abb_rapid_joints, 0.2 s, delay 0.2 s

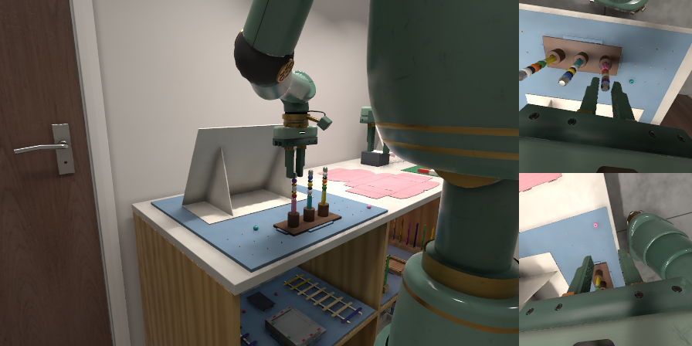R joints 9 17 -7 102 147 138 44, 378 -287 1010, 0 0 -100, -100 -8 0, 40. L joints 41 1 -63 66 69 -104 -93, 418 0 964, 0 0 -100, 0 100 0, 21. Torso joints 564. Base. Camera -174 499 1142, 81 -53 -23, -55 -84 0
T_ROB_R: MoveAbsJ [9.4,17.4,-7.1,102.4,146.6,138.4,43.6], vmax, fine, tool0;
T_ROB_R: g_MoveTo 40.0;
T_ROB_L: MoveAbsJ [40.7,1.1,-63.2,65.7,68.6,-104.4,-93.1], vmax, fine, tool0;
T_ROB_L: g_MoveTo 20.9;
Set_torso [564.1];
Set_base [0.0,0.0,0.0];

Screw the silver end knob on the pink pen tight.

T_ROB_L: MoveAbsJ [40.7,1.2,-63.2,65.8,68.7,-104.5,-93.2], vmax, fine, tool0;
T_ROB_L: g_MoveTo 19.5;
Set_base [0.1,-0.2,0.0];
